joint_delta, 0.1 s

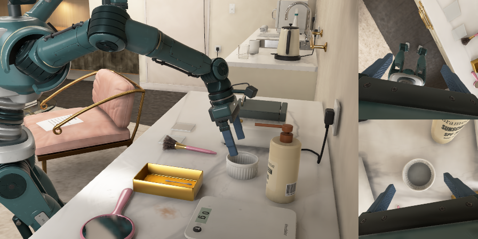R joints -43 120 17 84 -81 53 -122, 500 -545 999, 24 -24 -94, -71 -71 0, 110. L joints 136 11 -97 89 -45 94 -104, 352 -15 1255, 0 0 -100, 0 -100 0, 110. Torso joints 434. Camera -92 -1333 1410, 44 84 -33, 89 -46 0

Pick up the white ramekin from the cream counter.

R495500501498501497499500
